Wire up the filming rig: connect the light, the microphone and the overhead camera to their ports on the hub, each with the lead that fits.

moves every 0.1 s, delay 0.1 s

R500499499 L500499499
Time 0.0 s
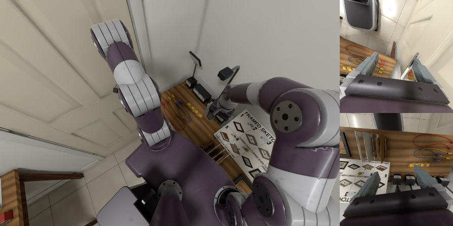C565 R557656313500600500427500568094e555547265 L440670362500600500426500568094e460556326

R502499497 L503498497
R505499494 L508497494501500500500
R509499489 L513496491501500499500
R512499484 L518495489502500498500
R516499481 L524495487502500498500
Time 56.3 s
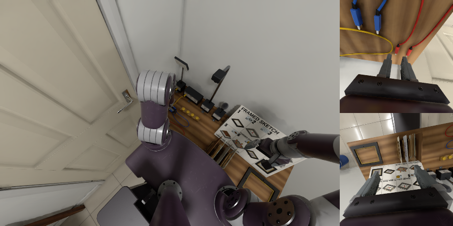C564 R598655266500600500427500568094e571539240 L478724368469590529430499429023e492605332

L499509500
L499509501
L499507501e500507506
L500505500
L500505500
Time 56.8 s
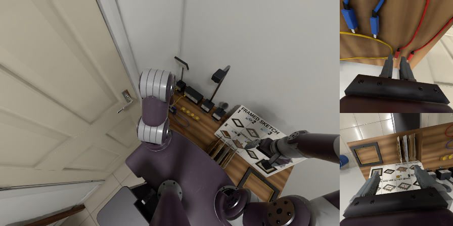C564 R598654266500600500427500568094e571539239 L478729368469591529430499429022e492609335

L500505500500500500503
L499505498e501505504
L499504498501500500492
L499502498
L499500497
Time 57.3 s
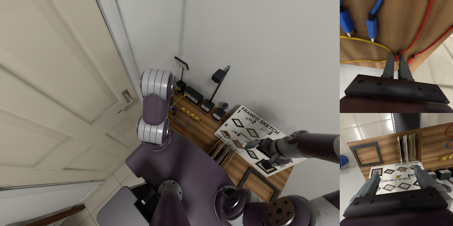C565 R598654266500600500427500568094e571539239 L477732368469590530430500429017e493612336

L498499496
L498499497
L499500499e500500504
L500501499
L500502499
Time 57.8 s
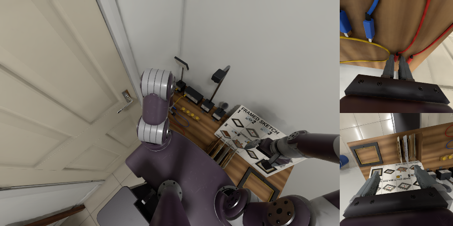C564 R598655266500600500427500568094e571539240 L477733367469590530430500429017e492613336

L500501500
hold
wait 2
L499500499
L499501499
hold
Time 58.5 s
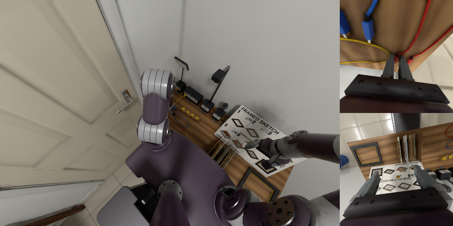C564 R598655266500600500427500568094e571539240 L477733367469590530430500429017e492613336

hold
hold
L500501499499500500484
hold
L499500499500500500500
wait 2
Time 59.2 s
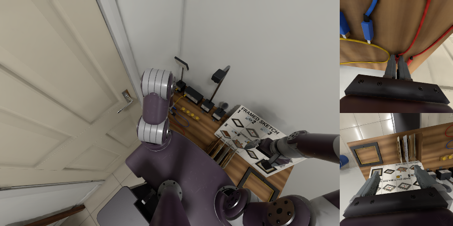C564 R598655266500600500427500568094e571539240 L477733367469590529430499429011e492613337

hold
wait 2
L500500499500500500514
L500500499500500500506
hold
hold
